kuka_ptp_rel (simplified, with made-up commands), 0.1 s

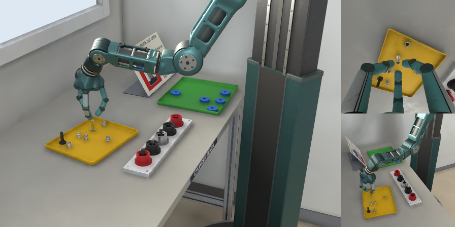R joints 42 22 78 -23 -67 -144, 410 -355 893, 0 0 -100, -24 97 0, 22, tips 0 -19 152, 17 10 153, -17 10 152. Torso joints 781. Base. Camera 1043 892 1576, -55 -71 -45, -79 61 1

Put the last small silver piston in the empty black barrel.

PTP_REL {A1 0.01, A2 -0.01, A3 -1.73, A4 -0.31, A5 1.60, A6 0.74}
GRIP(21.7)
